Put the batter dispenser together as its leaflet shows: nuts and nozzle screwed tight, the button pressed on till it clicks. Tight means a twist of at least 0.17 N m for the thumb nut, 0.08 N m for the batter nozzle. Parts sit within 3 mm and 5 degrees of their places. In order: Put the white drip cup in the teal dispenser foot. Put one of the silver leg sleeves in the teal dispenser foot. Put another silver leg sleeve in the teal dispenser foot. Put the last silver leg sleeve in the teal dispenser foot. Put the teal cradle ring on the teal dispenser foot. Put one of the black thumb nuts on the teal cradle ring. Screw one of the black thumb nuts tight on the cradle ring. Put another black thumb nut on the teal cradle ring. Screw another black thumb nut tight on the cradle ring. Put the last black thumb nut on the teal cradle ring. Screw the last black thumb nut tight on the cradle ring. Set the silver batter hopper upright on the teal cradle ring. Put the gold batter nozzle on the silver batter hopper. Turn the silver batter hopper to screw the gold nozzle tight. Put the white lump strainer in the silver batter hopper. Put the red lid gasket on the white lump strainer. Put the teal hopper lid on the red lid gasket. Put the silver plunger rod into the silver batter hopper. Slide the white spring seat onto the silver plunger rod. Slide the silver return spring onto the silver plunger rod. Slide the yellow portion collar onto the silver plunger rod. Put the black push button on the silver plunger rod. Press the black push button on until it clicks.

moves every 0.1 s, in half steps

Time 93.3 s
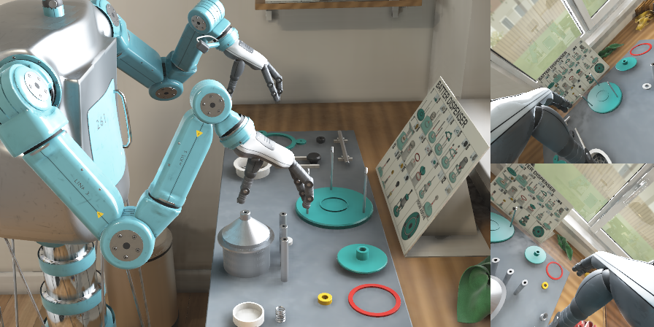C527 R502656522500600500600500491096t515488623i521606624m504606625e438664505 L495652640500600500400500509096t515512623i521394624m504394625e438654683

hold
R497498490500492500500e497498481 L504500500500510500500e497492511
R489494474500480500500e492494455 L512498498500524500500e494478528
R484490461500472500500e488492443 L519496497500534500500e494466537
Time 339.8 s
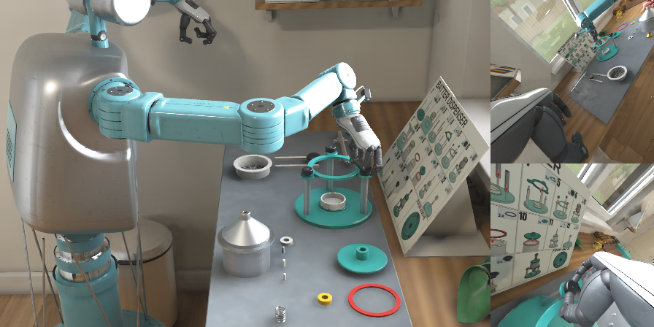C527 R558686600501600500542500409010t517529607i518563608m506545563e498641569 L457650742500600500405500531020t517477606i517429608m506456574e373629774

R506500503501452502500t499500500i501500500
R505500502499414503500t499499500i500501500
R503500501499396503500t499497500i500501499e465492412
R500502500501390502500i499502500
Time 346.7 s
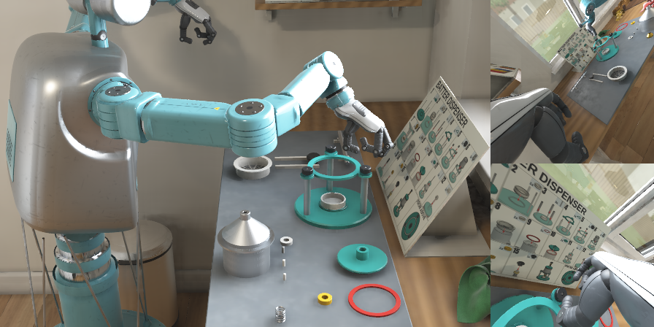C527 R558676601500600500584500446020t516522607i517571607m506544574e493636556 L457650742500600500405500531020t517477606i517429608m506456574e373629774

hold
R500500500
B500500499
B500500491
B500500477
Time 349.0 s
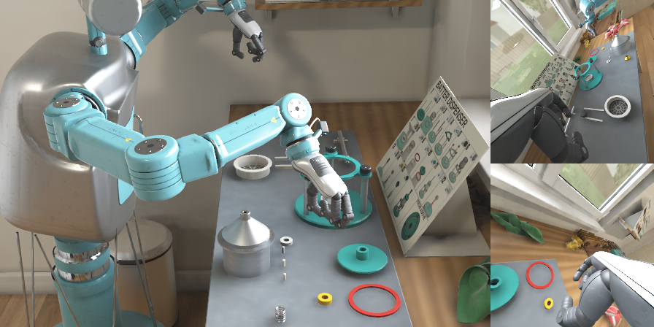C527 R528676530500600500555500416020t516522607i517571607m506544574e451636516 L494650701500600500426500568020t517477606i517429608m506456574e430629764

Rt501479514i499528508m498514527
Rt500461511i502541505m498550540
Rt498452498i505547495m498572530
Rt496461488m500568509
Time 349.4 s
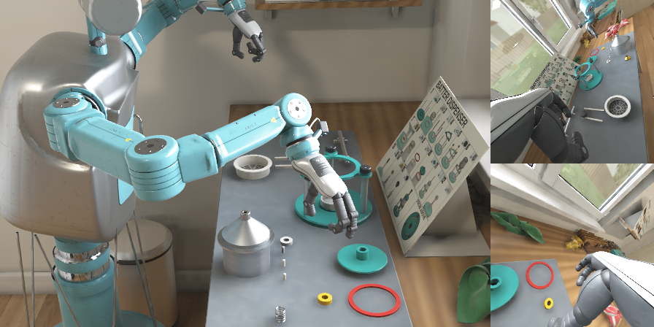C527 R528676530500600500555500416096t517486620i518613614m504586615e451636516 L494650701500600500426500568020t517477606i517429608m506456574e430629764

Rt496478488i503517493
Rt500491492m500520493
Rt501497496m500509496
R496500500504500498500t502499498
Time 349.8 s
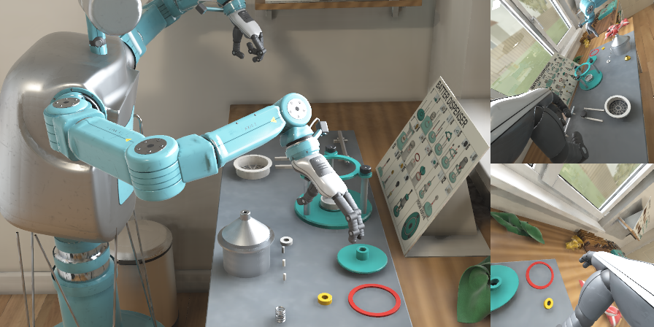C527 R528676530500600500555500416096t515464607i521629607m504629609e451636516 L494650701500600500426500568020t517477606i517429608m506456574e430629764

R473502501511496490500
R448502500519492481500t500501500i500499500
R435500500525490475500t500501501i500499501m500499501
R433500501527490474500t499500500i501500500m500499500
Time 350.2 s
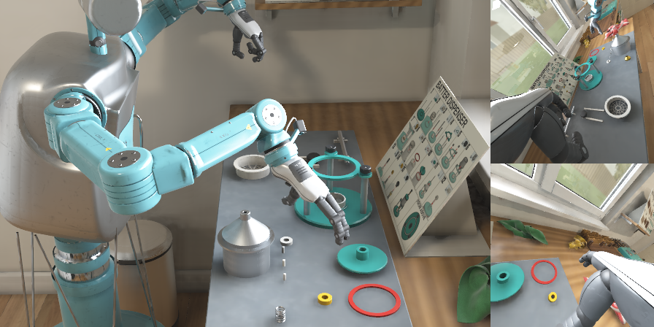C527 R520676531512599512559502419096t515464607i521629607m504630609e438638506 L494650701500600500426500568020t517477606i517429608m506456574e430629764

R432502504527490474500t500502502i500499501
R430502505527490474500t500501501i500499501m500499501
R430502505527490474500t500502502
R432504504529490473500t500501501i500499501m500499502
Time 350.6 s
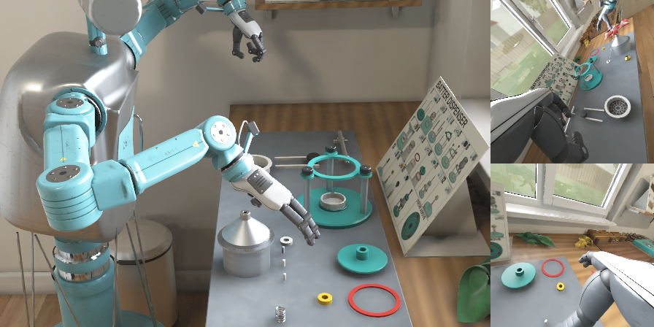C527 R506676533529591531566505425096t515465608i521628608m504629609e413639498 L494650701500600500426500568020t517477606i517429608m506456574e430629764

R436508502529490473500t500502501i500499501m500499500
R437514501528490476500t500505503i500496502m500498500
R445522502528488476500t500501500i500499500m500499500e393490511
R451532501527488474500t500502502i500498501m500499501
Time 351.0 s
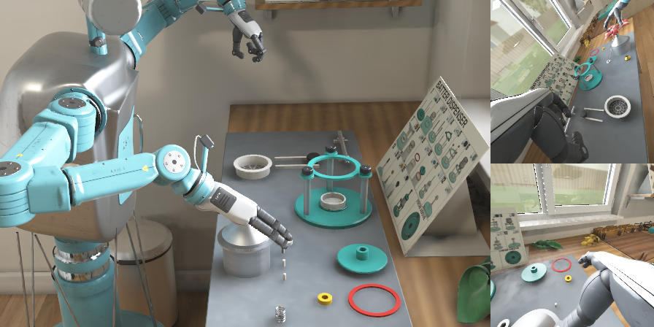C527 R493679534541576551572507431096t515469610i521625610m504627610e388636498 L494650701500600500426500568020t517477606i517429608m506456574e430629764

R457540500526490473500t500498499i500502499m500502500
R462546500527490474500t500502502i500499501m500500501
R462552502529490473500t500499500i500500501m500498502
R462556500529490473500t500501501i500500501m500499500
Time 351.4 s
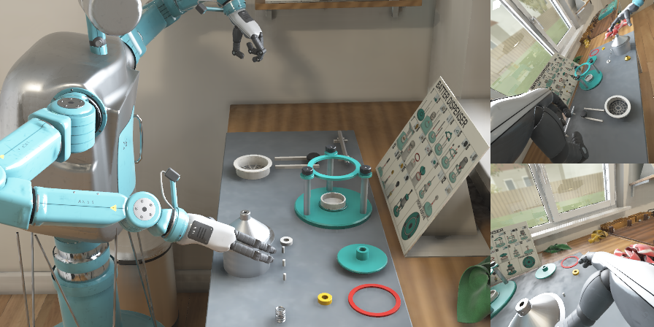C527 R485687535550555567578505438096t515469611i521625610m504627611e375639502 L494650701500600500426500568020t517477606i517429608m506456574e430629764

R464560501527490474500t500506504i500497502m500497501
R467562502525490475500t500500501i500499500m500500501
R470558507525488478500t500502501i500497501m500499501e497552511
R474550507522490482500t500497499i500500501m500499502e527510491
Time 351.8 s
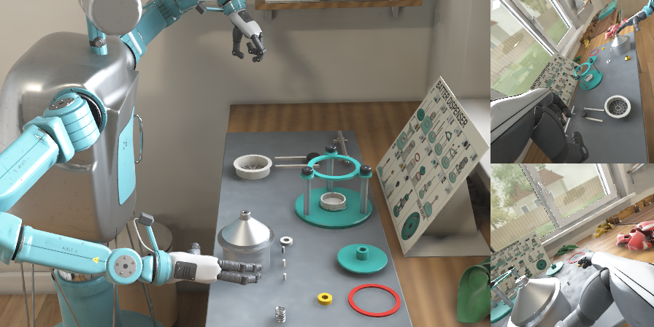C527 R478699536552531579583501445096t515471613i521624611m504626612e369653505 L494650701500600500426500568020t517477606i517429608m506456574e430629764

R485530501512496489500t500501500i500500501m500499500e532486483
R494510497504500495500t500505503i500497502m500498501e516490492
Rt500499499i500500501m500500501
Ri500501500m500500501
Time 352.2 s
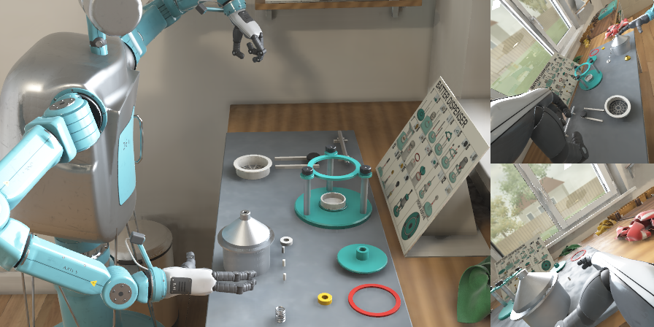C527 R476702536552524582584500446096t515473614i521622613m504624613e373651503 L494650701500600500426500568020t517477606i517429608m506456574e430629764

hold
hold
R512506519e543480482
R525512534e579466470
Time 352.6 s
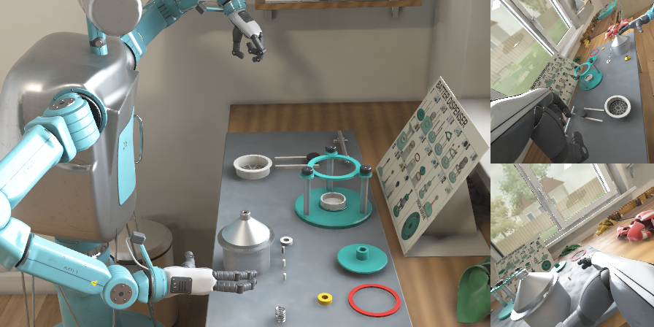C527 R477702537552523582585499447096t515470612i521624613m504624614e376649502 L494650701500600500426500568020t517477606i517429608m506456574e430629764

R532520544e598470471
R534522548
R532520549
R528518544499500503500
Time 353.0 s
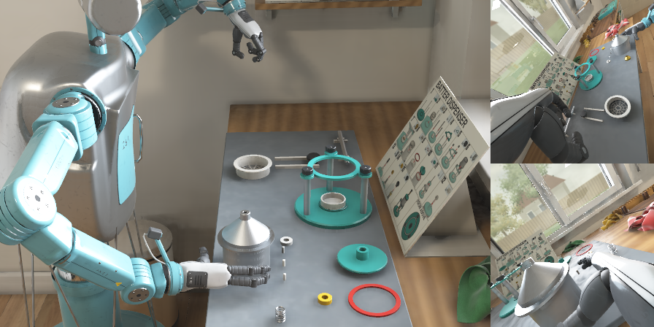C527 R484706547552524582585500447096t515470612i521624613m504624614e397645497 L494650701500600500426499568020t517477606i517429608m506456574e430629764

R524514537
R521512532e549506504
R514508522e531510504
R506504511e510506502
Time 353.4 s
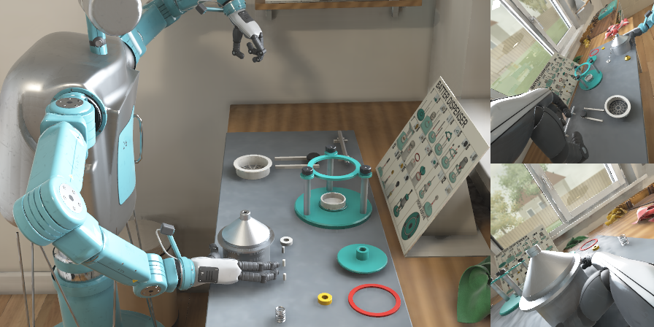C527 R488709554552525582585500447096t515470612i521624613m504624614e408646498 L494650701500600500426499568020t517477606i517429608m506456574e430629764

hold
Ri500497502m500498501
Rt500505504i500491506m500493505
Rt500510507i500486509m500487509
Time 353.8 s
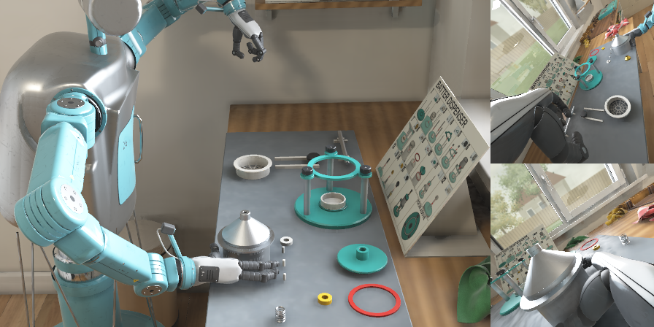C527 R488709554552524582585500447096t515470613i521621615m504622615e408646498 L494650701500600500426500568020t517477606i517429608m506456574e430629764

Rt500510506i500487508m500488508
Rt500508504i500488507m500487507
Rt500505503i500488505m500487504
Rt500504502i500488503m500488502
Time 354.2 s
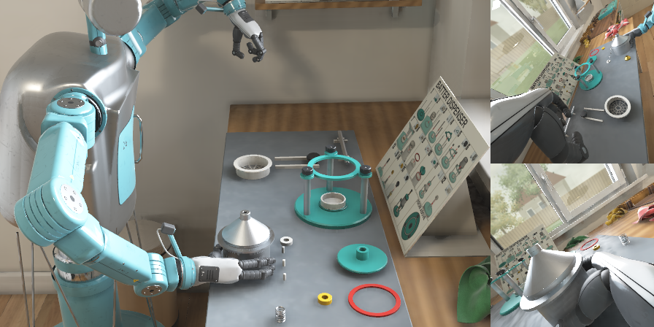C527 R488709554552524582585500447096t515481620i521606624m504606625e408646498 L494650701500600500426500568020t517477606i517429608m506456574e430629764

Rt500505503i500495501m500489500
Rt500508503i500505498m500495500
Rt500511503i500508498m500499500
Rt500505501i500494501m500497500
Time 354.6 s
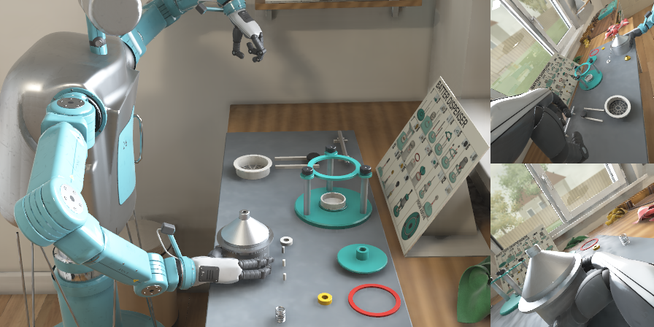C527 R488709554552524582585500447096t515487622i521605624m504599625e408646498 L494650701500600500426500568020t517477606i517429608m506456574e430629764

Rt501511502i500484503m500491500
Rt501519503i500478503m500487500
R500492500t500521503m500486500
R500480500t500526505i499479501m500482500
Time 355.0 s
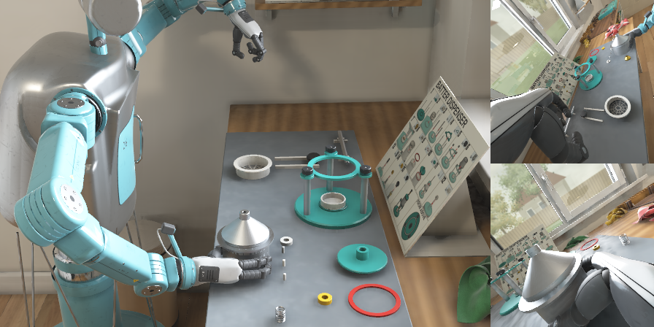C527 R488709554552525582585501447094t515489623i521598625m504598625e408646498 L494650701500600500426499568020t517477606i517429608m506456574e430629764

R503460501t501527505
R503444501i500481500
R500438500m501485499e447488498
R499440498e454484499
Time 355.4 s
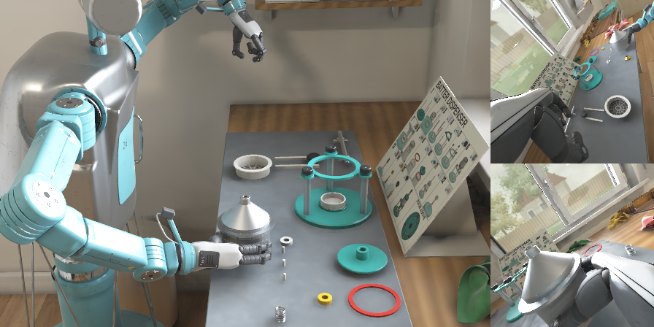C527 R489699554552525582585500447095t514487623i521596625m504597625e398644497 L494650701500600500426500568020t517477606i517429608m506456574e430629764

R499458498e472488499
hold
hold
hold
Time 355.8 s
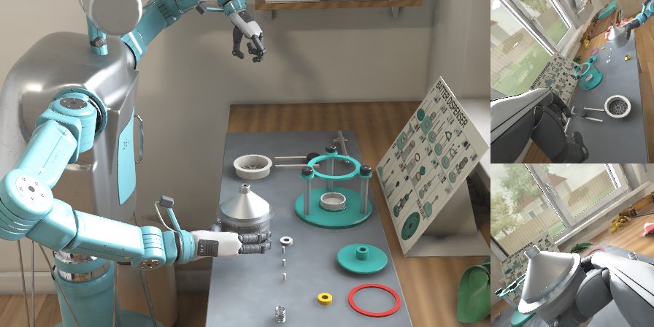C527 R489694554552525582585501447095t514487623i521597625m504597625e394642497 L494650701500600500426499568020t517477606i517429608m506456574e430629764

R500498500
hold
B502500500
Rt503528505m500484499 B513500500
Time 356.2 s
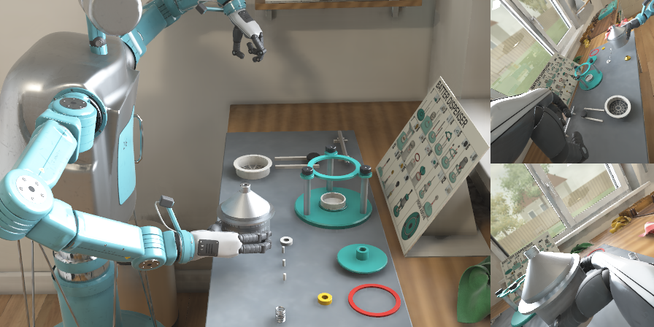C527 R489693554552525582585500447095t514487623i521597625m504597625e395642497 L494650701500600500426500568020t517477606i517429608m506456574e430629764

B528500500
B538500500
R504502500500500500500 B537500500
B526500499
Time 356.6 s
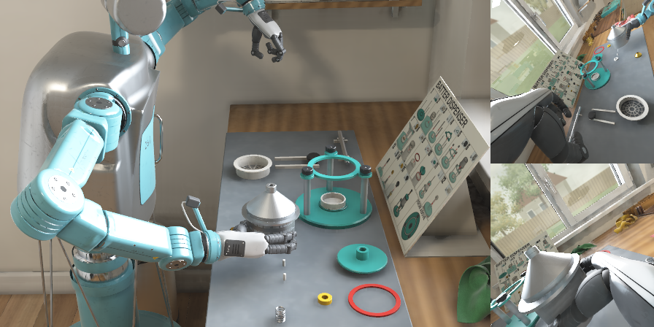C527 R504694553552525582585500447095t515487623i521597625m504597625e409642497 L509650700499600500426499568020t517477606i517429608m506456574e444629764

hold
R496496500
hold
hold
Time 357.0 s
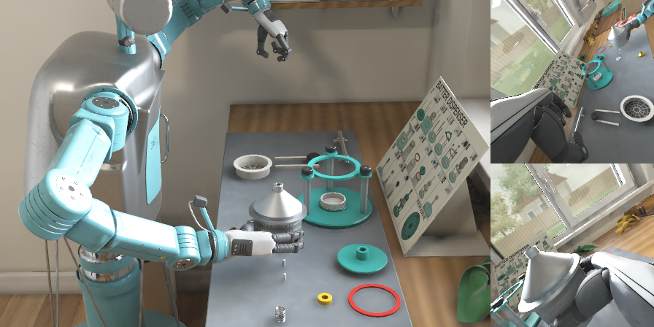C527 R505693553552524582584500446095t515487623i521597625m504597625e411642497 L510649700500600500426500568020t517477606i517429608m506456574e447629763

hold
hold
hold
hold
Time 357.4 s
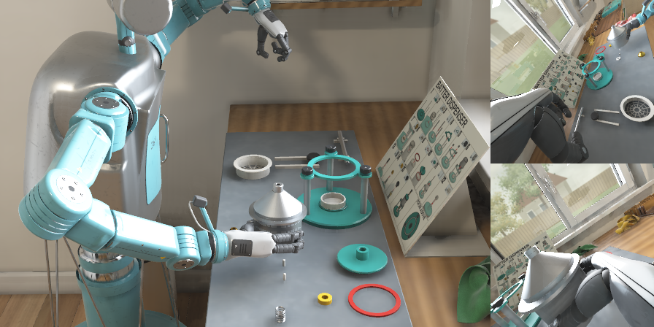C527 R505693553552524582584500446095t515487623i521597625m504597625e411642497 L510650700500600500426500568020t517477606i517429608m506456574e447629763

R503486505488504490500
R504470512478508480500
R506464515474508475500
R507466517473508474500
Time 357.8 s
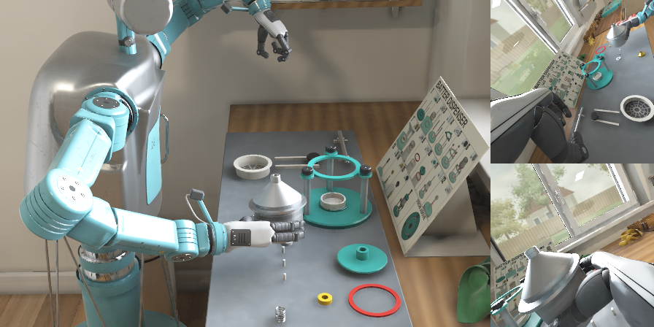C527 R506689554558528576581483444095t515487623i521597625m504597625e411642497 L511650700500600500426500568020t517477606i517429608m506456574e447629763

R507466517473508474500
R505466518474508475500
R505464518474508475500
R505466518474508475500
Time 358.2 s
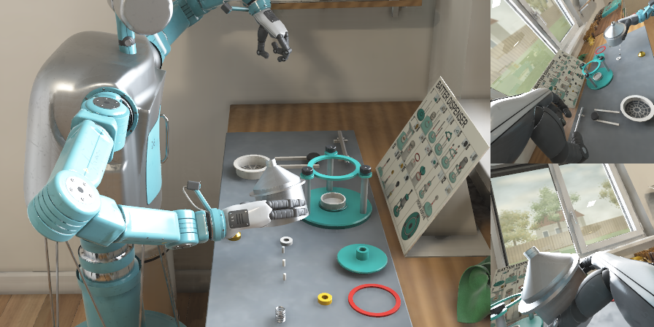C527 R508682558568531566572458445095t515487623i521597625m504597625e415643496 L511650700500600500426499568020t517477606i517429608m506456574e447629763

R505468518474508475500t501527505i499481501m501484499
R507468517474508475500
R508466516474508475500
R507466514474508475500
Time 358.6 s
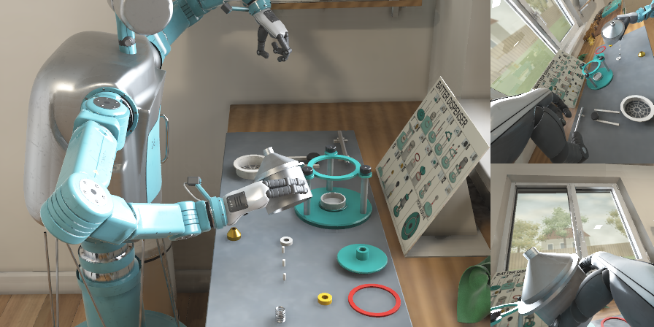C527 R510675561578530555559435452095t514487622i521596625m504597625e420644496 L511650700500600500426499568020t517477606i517429608m506456574e447629763

R506466515474508475500
R505468518474508475500
R507470517474508475500
R508470516474508475500
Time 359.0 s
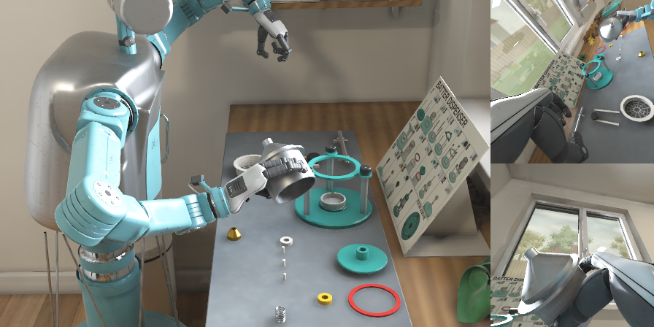C527 R512668564586526544543417464095t514486622i521596625m504597625e426646497 L511650700500600500426499568020t517477606i517429608m506456574e447629763

R508470516474508475500
R508468516474508475500
R507468517474510475500
R507470517472510476500
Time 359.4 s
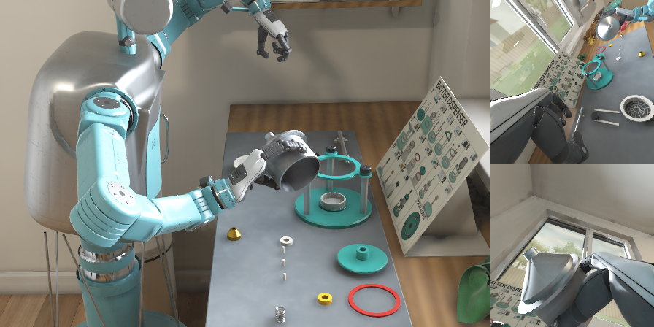C527 R514661566592517534525405480095t514486622i521596625m504597625e432647498 L511650700500600500426499568020t517477606i517429608m506456574e447629763

R508474519472508476500e528500506
R509474518471510479500t503527505i499482501e531494507
R512478523470510482500e531498508
R513480525471512484500
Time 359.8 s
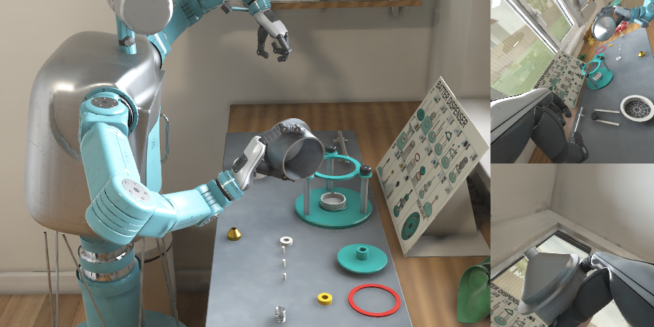C527 R516656570597509524509400501095t515486622i521596625m504596625e438647499 L511650700500600500426499568020t517477606i517429608m506456574e447629763

R514484527469512484500
R514486527468512485500
R515490528468514487500
R516492530469516489500
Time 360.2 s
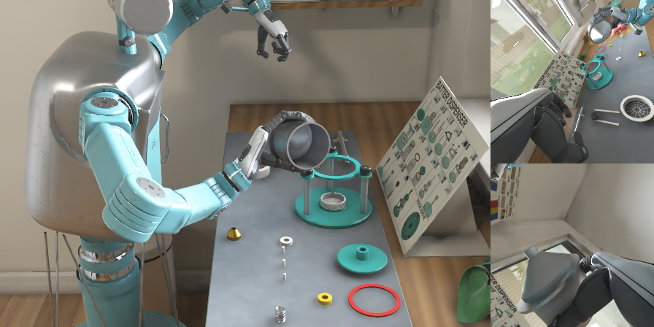C527 R519653576599503513499403524095t516486622i521596625m504596625e444647502 L511650700500600500426499568020t517477606i517429608m506456574e447629763

R517496532469516492500t500527505
R518498534467516493500
R519498533468516494500
R519498533468516494500e542496523
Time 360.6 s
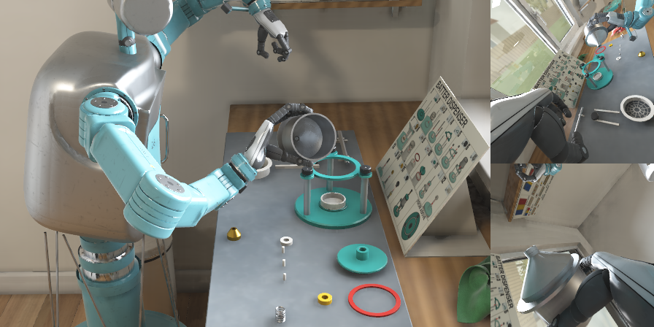C527 R523652582600499501498412547095t516486622i521596625m504596625e453648505 L511650700500600500426499568020t517477606i517429608m506456574e447629763

R518500534468518494500e544492524
R516500535469518496500t499527505
R517500532467518497500
R518500531468518499500
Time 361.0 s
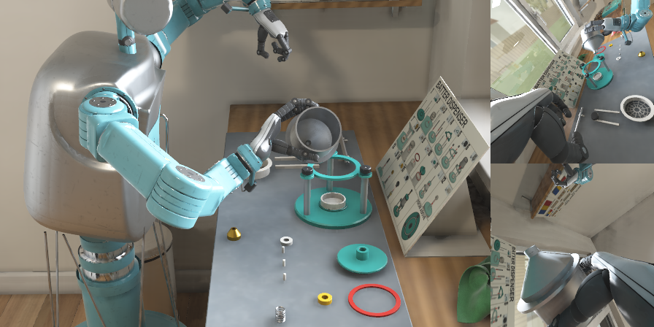C527 R527652589599494489503425567095t516486622i521596625m504596625e461647511 L511650700500600500426499568020t517477606i517429608m506456574e447629763

R518502534469518501500
R517502536469520501500t498526505
R518500534467520502500
R519498533468520503500e545482542
